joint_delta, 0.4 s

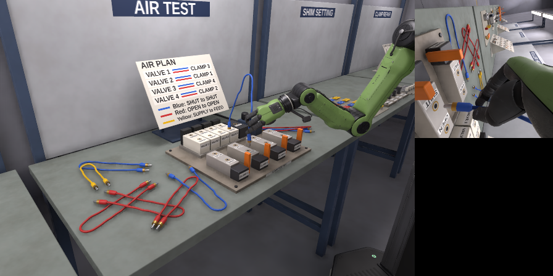R joints 17 8 107 -60 -46, 627 -244 992, 50 -54 -68, 81 57 15, 0, tips 18 37 125, 21 56 126, 6 33 90, -10 40 107. Torso joints 759. Base. Camera 1030 623 1361, -25 -88 -39, -96 27 0

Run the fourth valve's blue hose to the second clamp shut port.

R486500500534479500t499504499i500499500m500500501r501497497 B500500500
